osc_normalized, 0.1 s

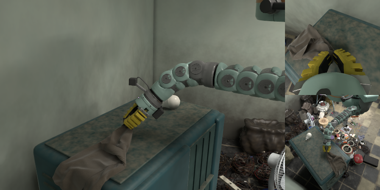R 556 -503 64, 68 -26 -69, -37 -93 -1, 3. Camera 867 180 427, -44 -83 -34, -88 47 0

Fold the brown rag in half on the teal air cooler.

[-0.079, -0.043, -0.002, -0.009, -0.007, -0.022, 0.87]
